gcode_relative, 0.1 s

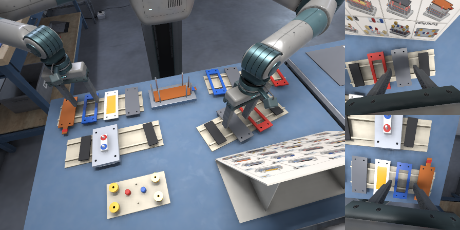R 433 -393 62, 0 0 -100, -3 -100 0, 76. L 643 147 44, 0 0 -100, 25 -97 0, 76. Base. Camera 954 -119 603, -56 7 -82, 20 98 -5

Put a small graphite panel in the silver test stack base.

T2 G91 G1 X0.1 Y0.3 Z-4.1
